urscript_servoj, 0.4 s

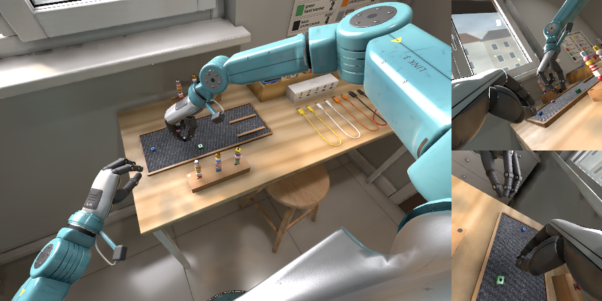R joints 98 36 -111 84 104 -31 -22, 579 -130 46, -1 0 -100, 50 87 0, 1, tips 16 35 124, 16 58 125, 7 45 65. L joints 22 29 -43 101 -29 1 69, 519 22 55, 50 -64 -59, -54 30 -78, 2, tips 15 -38 124, 21 -55 125, 4 -56 125. Torso joints 229. Base. Camera 166 -36 524, 52 -29 -80, -49 -87 0
servoj([1.7098, 0.6349, -1.9387, 1.4577, 1.8236, -0.5498, -0.3907]) # right
rq_move(252) # right
set_thumb([0.016, 0.035, 0.124]) # right
set_index([0.016, 0.058, 0.125]) # right
set_middle([0.007, 0.045, 0.065]) # right
servoj([0.3916, 0.4999, -0.7508, 1.7696, -0.5138, 0.0180, 1.2075]) # left
rq_move(249) # left
set_thumb([0.015, -0.038, 0.124]) # left
set_index([0.021, -0.055, 0.125]) # left
set_middle([0.004, -0.056, 0.125]) # left
set_torso([0.229])
set_base([0.000, 0.000, 0.0000])

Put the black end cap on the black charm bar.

servoj([1.8742, 0.7485, -2.0397, 1.6849, 1.7074, -0.5284, -0.1498]) # right
rq_move(255) # right
set_thumb([0.015, 0.041, 0.122]) # right
set_index([0.017, 0.053, 0.124]) # right
servoj([0.3934, 0.5028, -0.7530, 1.7753, -0.5130, 0.0133, 1.2085]) # left
set_index([0.021, -0.056, 0.125]) # left
set_torso([0.228])
